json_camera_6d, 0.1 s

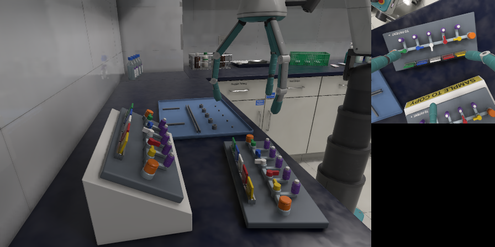R 140 -54 468, 2 93 38, -69 28 -66, 129, tips 0 -71 200, 61 36 200, -61 36 200. Base. Camera 326, -2 -92 -38
{"arm": {"position": [0.140, -0.054, 0.468], "rotation": [0.720, 0.247, -0.649, -0.694, 0.284, -0.662], "gripper": 0.129, "thumb": [0.000, -0.071, 0.200], "index": [0.061, 0.036, 0.200], "middle": [-0.061, 0.036, 0.200]}, "base": [0.000, 0.000, 0.000]}

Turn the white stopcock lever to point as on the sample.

{"done": true}
